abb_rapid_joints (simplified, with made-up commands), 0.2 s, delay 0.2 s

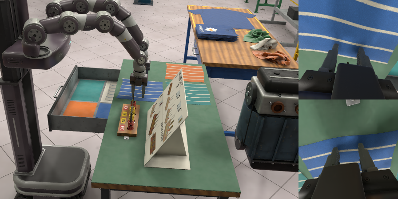R joints -16 76 0 67 0 37 108, 549 -51 841, 0 0 -100, -100 5 0, 46. L joints -5 74 3 68 0 35 -87, 559 142 842, 0 0 -100, -100 5 0, 46. Torso joints 799. Base. Camera 594 -1616 1732, 1 86 -51, 100 2 6
T_ROB_R: MoveAbsJ [-15.7,76.4,0.1,66.7,0.2,36.8,108.2], v10, fine, tool0;
T_ROB_R: g_MoveTo 46.4;
T_ROB_L: MoveAbsJ [-5.4,74.0,2.7,68.2,0.0,35.0,-87.4], v10, fine, tool0;
T_ROB_L: g_MoveTo 46.4;
Set_torso [798.5];
Set_base [0.0,0.0,0.0];

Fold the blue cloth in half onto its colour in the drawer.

T_ROB_R: MoveAbsJ [-15.7,77.0,0.1,66.2,0.2,36.7,108.2], v20, fine, tool0;
T_ROB_L: MoveAbsJ [-5.4,74.3,2.7,67.9,0.0,34.9,-87.4], v10, fine, tool0;
Set_base [0.0,-0.1,0.0];
